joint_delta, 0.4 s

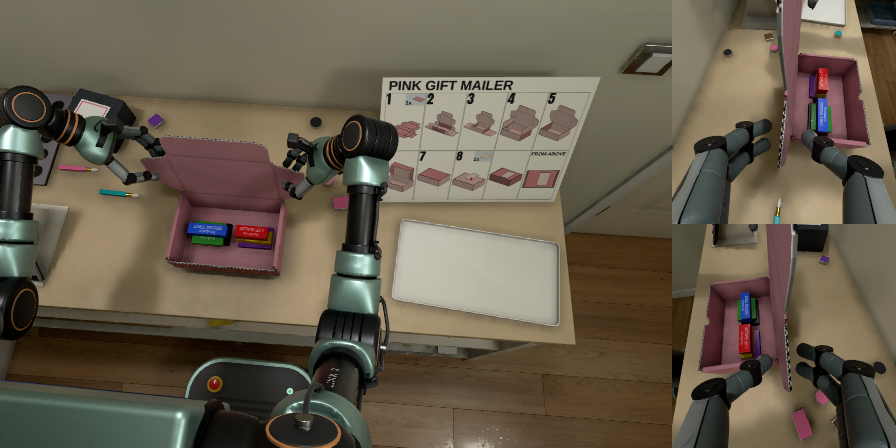R joints 23 7 87 45 -102 15, 548 -137 180, 7 61 -79, 100 -9 2, 25, tips 0 -21 145, 12 22 146, -12 20 147. L joints 24 7 85 46 -102 14, 551 139 180, 6 -62 -79, -100 -8 -2, 32, tips 0 28 146, 12 -21 147, -12 -22 147. Torso joints 799. Base. Camera 152 -262 1004, 34 3 -94, 9 -100 0

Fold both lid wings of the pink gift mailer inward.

R500500500500500500487t500507500i500494500m500492500 L500500500500500500484t500492500i500508500m500509500 B500500500
